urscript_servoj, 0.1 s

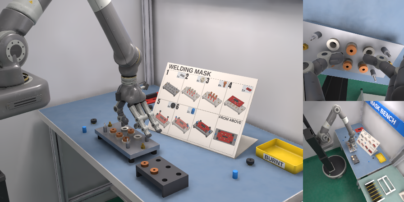R joints -15 43 -33 126 47 32 15, 462 -107 82, -1 0 -100, 7 -100 0, 38, tips 0 -32 157, 30 119 162, 0 29 160, -30 125 157. Torso joints 893. Base. Camera -346 -1154 685, 62 70 -36, 74 -67 -3
servoj([-0.2616, 0.7514, -0.5818, 2.1984, 0.8246, 0.5539, 0.2637])
rq_move(191)
set_thumb([0.000, -0.032, 0.157])
set_index([0.030, 0.119, 0.162])
set_middle([0.000, 0.029, 0.160])
set_ring([-0.030, 0.125, 0.157])
set_torso([0.893])
set_base([0.000, 0.000, 0.0000])

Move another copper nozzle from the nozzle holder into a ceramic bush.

servoj([-0.2423, 0.7246, -0.6450, 2.2227, 0.8111, 0.5936, 0.3198])
set_thumb([0.000, -0.033, 0.158])
set_index([0.030, 0.122, 0.159])
set_base([0.000, 0.000, 0.0001])
